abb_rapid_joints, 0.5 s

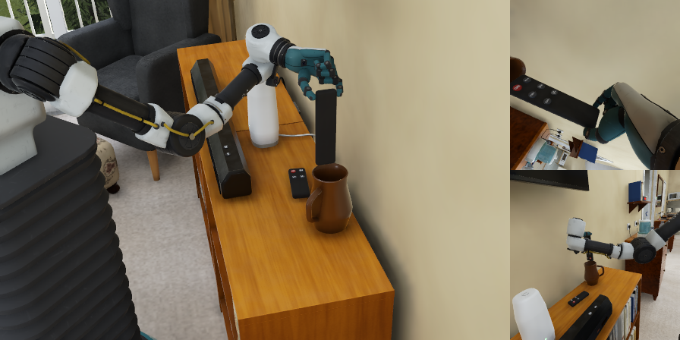R joints 40 18 68 -64 -94 -9, 457 -546 350, -68 -69 -26, 71 -70 0, 30, tips 14 13 125, 15 72 126, 6 45 65, -10 42 58, -21 41 53. Torso joints 371. Camera -658 -1167 983, 67 50 -54, 56 -82 -7
MoveAbsJ [40.5,18.2,68.3,-64.0,-93.5,-9.0], vmax, fine, tool0;
g_MoveTo 30.2;
Set_thumb [13.8,13.3,124.8];
Set_index [14.9,72.2,125.5];
Set_middle [6.5,44.8,64.9];
Set_ring [-10.4,41.5,58.0];
Set_little [-21.5,40.7,52.8];
Set_torso [371.1];

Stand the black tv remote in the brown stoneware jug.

MoveAbsJ [40.8,16.8,61.7,-64.5,-92.3,-1.5], vmax, fine, tool0;
g_MoveTo 15.1;
Set_thumb [13.2,20.4,124.4];
Set_index [16.2,64.4,124.2];
Set_middle [6.5,44.8,64.8];
Set_ring [-10.7,41.8,57.6];
Set_little [-20.7,39.9,52.9];
